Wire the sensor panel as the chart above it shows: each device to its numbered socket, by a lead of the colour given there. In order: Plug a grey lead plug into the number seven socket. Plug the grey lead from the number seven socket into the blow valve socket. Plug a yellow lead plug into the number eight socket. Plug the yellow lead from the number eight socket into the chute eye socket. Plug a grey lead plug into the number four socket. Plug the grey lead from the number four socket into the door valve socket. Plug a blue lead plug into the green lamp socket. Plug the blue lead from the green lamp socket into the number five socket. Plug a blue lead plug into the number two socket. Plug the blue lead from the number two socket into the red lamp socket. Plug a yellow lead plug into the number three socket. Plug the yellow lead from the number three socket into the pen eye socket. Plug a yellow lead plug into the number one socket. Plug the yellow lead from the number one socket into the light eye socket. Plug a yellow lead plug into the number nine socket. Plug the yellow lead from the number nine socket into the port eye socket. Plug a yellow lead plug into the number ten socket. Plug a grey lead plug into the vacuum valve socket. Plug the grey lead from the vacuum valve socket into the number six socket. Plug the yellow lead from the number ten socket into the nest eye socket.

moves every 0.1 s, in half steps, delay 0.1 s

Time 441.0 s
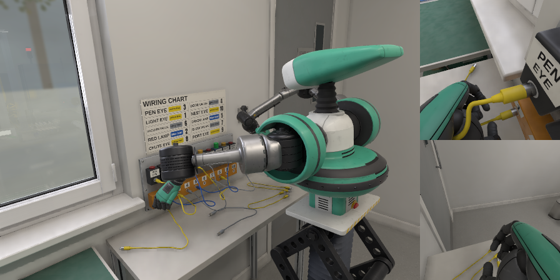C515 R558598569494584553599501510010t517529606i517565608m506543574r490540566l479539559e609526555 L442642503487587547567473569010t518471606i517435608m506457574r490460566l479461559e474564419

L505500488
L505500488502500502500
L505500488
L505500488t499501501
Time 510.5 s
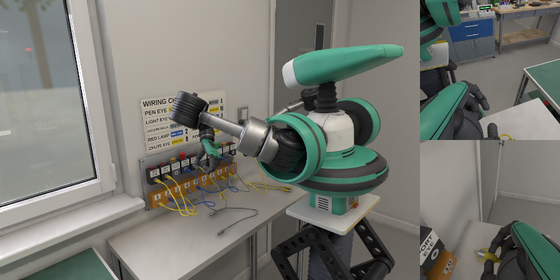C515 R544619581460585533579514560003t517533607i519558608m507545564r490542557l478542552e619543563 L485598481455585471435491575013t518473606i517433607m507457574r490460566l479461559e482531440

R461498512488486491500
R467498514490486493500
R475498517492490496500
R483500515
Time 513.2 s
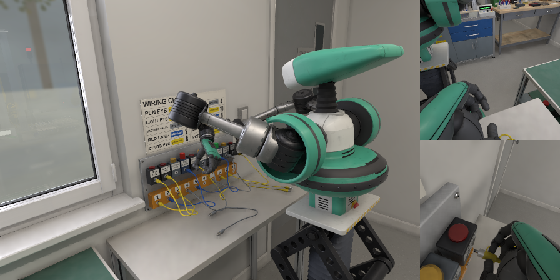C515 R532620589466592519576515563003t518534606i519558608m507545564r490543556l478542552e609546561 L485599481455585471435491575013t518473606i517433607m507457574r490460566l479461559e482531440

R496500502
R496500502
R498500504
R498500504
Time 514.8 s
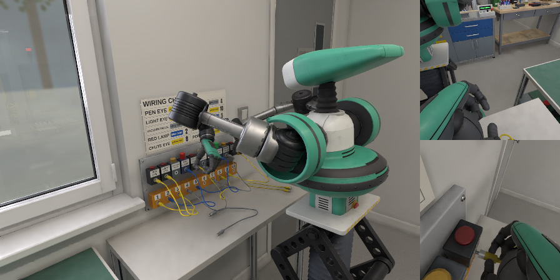C515 R530620591466592519576516563002t517534606i518557607m507545563r490543556l478542551e607546561 L485598481455585471435491575013t518473606i517433607m507457574r490460566l479461559e482531440

R496498504
R496500504i502491495
R496500504
R496498506
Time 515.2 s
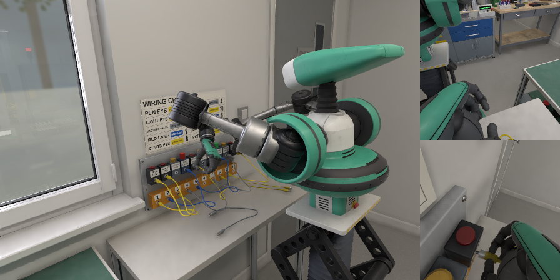C515 R530620591466592519576516563002t517534606i518557607m507545563r490543556l478542551e607546561 L486598481455585471435491575013t518473606i517433607m507457574r490460566l479461559e482531440

hold
hold
hold
R496500504t503514492i503486491m500500501l501500501
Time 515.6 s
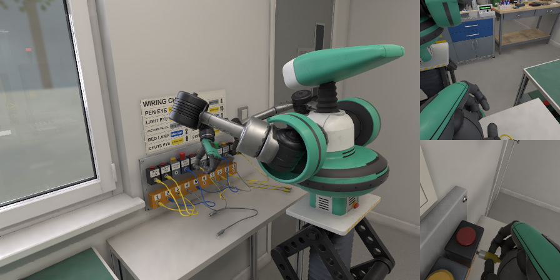C515 R530619591466592519576516563002t517534606i519557607m507545563r490543556l478542551e607546561 L486598481455585471435491575013t518473606i517433607m507457574r490460566l479461559e482531440

Rt504520488i504481487
R494500506t504521487i505480486
R494498508t504522487i505479486m500500499
hold
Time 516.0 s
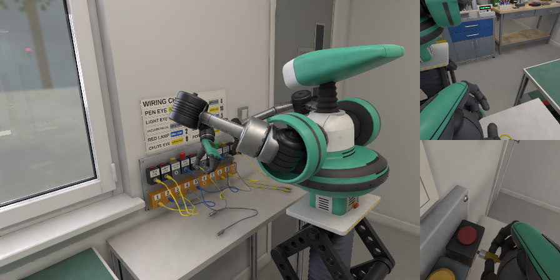C515 R530620591466592519576515563001t517535605i519557607m507545564r490543556l479542551e607546561 L486598481455585471435491575013t518473606i517433607m507457574r490460566l479461559e482531440

R494498508l500500499
R494500508
R492500508
R491500510
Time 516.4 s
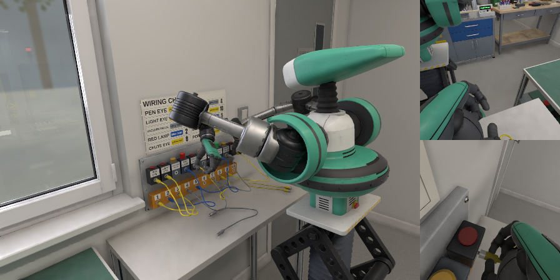C515 R530619592466592519576515563001t517535606i518557608m507545563r490543556l478542551e606546561 L486598481455585471435491575013t518473606i517433607m507457574r490460566l479461559e482531440

R489500509
R489500509
hold
R494498508
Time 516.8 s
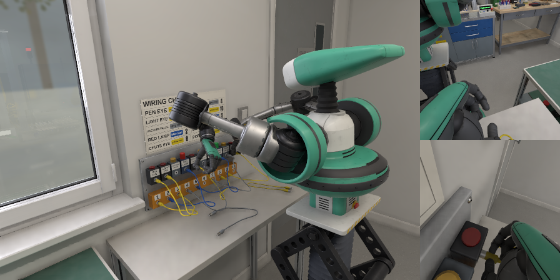C515 R529620592466592519576515563001t516535606i518557608m507545563r490543556l478542551e606547560 L486598481455585471435491575013t518473606i517433607m507457574r490460566l479461559e482531440

hold
R491498510
hold
R491498512
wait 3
R491498510
R494498508
hold
R496498506
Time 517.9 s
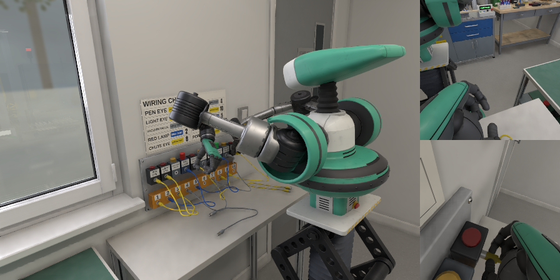C515 R529620592466592519576515563001t516535606i518557608m507545563r490543556l478542551e605547560 L486598481455585471435491575013t518473606i517433607m507457574r490460566l479461559e482531440

hold
R496498504
hold
R498500502
R498498502
R500498500
hold
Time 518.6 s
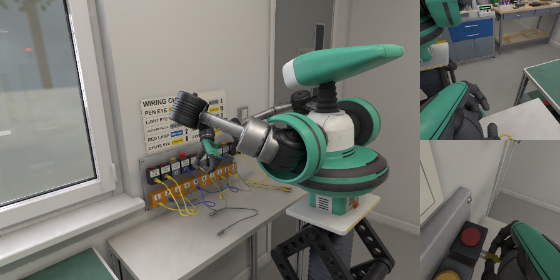C515 R529620592466592519576516563001t517535606i518557608m507545563r490543556l478542551e606547561 L485598481455585471435491575013t518473606i517433607m507457574r490460566l479461559e482531440

R500498500
R500498498
R502498498
R502498496t504517490i504483488r499501499
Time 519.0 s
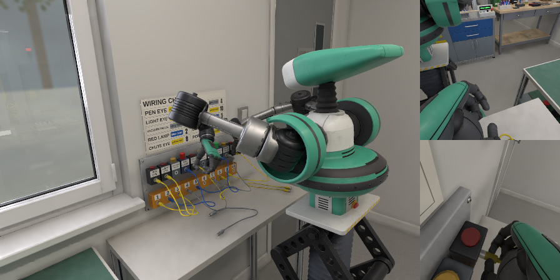C515 R529620592466592519576516563001t517535606i518557608m507545563r490543556l478542551e606547561 L485599481455585471435491575013t518473606i517433607m507457574r490460566l479461559e482531440

Rt503513493i503486491m500501498r499501498l500501499
R502498496t503512494i503487492m500501499
Rt502511495i503489493
Rr500500501l500500501
